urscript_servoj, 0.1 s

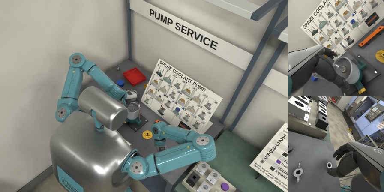R joints 128 44 -128 139 -67 92 39, 287 -267 39, 0 0 -100, -71 -70 0, 40, tips 15 19 124, 24 74 125, 6 74 125. L joints 131 33 -103 134 71 -78 97, 439 77 143, 0 0 -100, -99 14 0, 96, tips 15 9 124, 24 -103 125, 6 -105 125. Torso joints 199. Base. Camera -222 -476 1240, 53 37 -76, 60 -80 3
servoj([2.2359, 0.7653, -2.2265, 2.4200, -1.1758, 1.5988, 0.6847]) # right
rq_move(149) # right
set_thumb([0.015, 0.019, 0.124]) # right
set_index([0.024, 0.074, 0.125]) # right
set_middle([0.006, 0.074, 0.125]) # right
servoj([2.2849, 0.5706, -1.7937, 2.3408, 1.2450, -1.3659, 1.6964]) # left
rq_move(0) # left
set_thumb([0.015, 0.009, 0.124]) # left
set_index([0.024, -0.103, 0.125]) # left
set_middle([0.006, -0.105, 0.125]) # left
set_torso([0.199])
set_base([0.000, 0.000, 0.0000])

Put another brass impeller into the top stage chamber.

rq_move(150) # right
set_thumb([0.015, 0.020, 0.125]) # right
servoj([2.3322, 0.5810, -1.7386, 2.3096, 1.3393, -1.3856, 1.6379]) # left
set_thumb([0.015, 0.012, 0.123]) # left
set_index([0.024, -0.106, 0.124]) # left
set_middle([0.006, -0.106, 0.125]) # left
